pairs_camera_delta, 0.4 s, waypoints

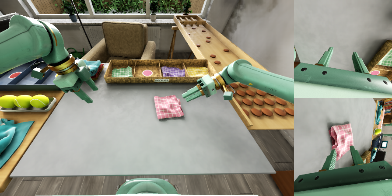R 192 -3 474, -77 48 42, -61 -34 -72, 41. L -225 -17 398, 17 61 77, -1 -78 62, 57. Base. Head 0 52. Camera 1205, 0 -62 -78

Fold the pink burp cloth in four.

R: position x=+5 y=-7 z=-19 rotation rx=+10.9 ry=+1.2 rz=-9.6 | L: position x=+47 y=+5 z=+0 rotation rx=-0.7 ry=+0.0 rz=+0.0 | base forward=+0 left=+0 turn_left=+0.0 | head pan=-0.1 tilt=+0.0
